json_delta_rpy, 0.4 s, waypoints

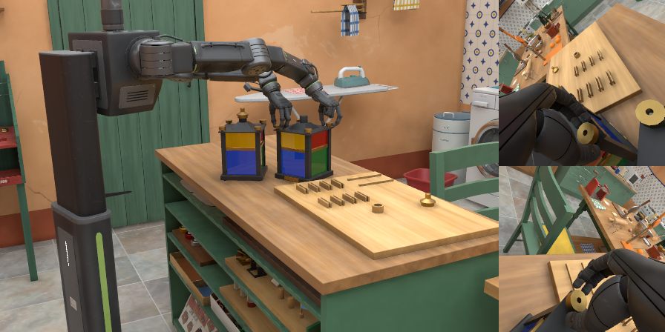R 704 -271 192, 0 0 -100, 38 -93 0, 28, tips 9 18 104, 20 58 105, 5 59 105, -8 34 48, -18 34 44. L 560 -167 192, -1 0 -100, 7 100 0, 28, tips 12 -18 105, 20 -59 105, 5 -59 105, -8 -36 48, -18 -35 44. Base. Camera -747 -1564 572, 62 74 -26, 76 -65 -3

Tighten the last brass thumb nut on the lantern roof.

{"right": {"position": {"x": 0.1, "y": -0.3, "z": -0.4}, "rotation": {"roll": 0.1, "pitch": 0.1, "yaw": 11.5}, "grip": 0.44, "thumb": {"thumb_x": 3.2, "thumb_y": -2.9, "thumb_z": 0.0}, "index": {"index_x": 0.0, "index_y": 4.6, "index_z": 0.0}, "middle": {"middle_x": 0.2, "middle_y": 4.4, "middle_z": 0.0}, "ring": {"ring_x": -1.0, "ring_y": 0.1, "ring_z": 6.2}, "little": {"little_x": -0.1, "little_y": -1.4, "little_z": 3.3}}, "left": {"position": {"x": 1.3, "y": 0.2, "z": -0.2}, "rotation": {"roll": 0.3, "pitch": -0.3, "yaw": 11.5}, "grip": 0.36, "thumb": {"thumb_x": 1.0, "thumb_y": -0.1, "thumb_z": -1.0}, "index": {"index_x": -0.3, "index_y": -1.4, "index_z": 0.0}, "middle": {"middle_x": 0.0, "middle_y": -0.6, "middle_z": 0.0}, "ring": {"ring_x": 0.0, "ring_y": 1.3, "ring_z": 6.3}, "little": {"little_x": 1.0, "little_y": 1.9, "little_z": 5.5}}}
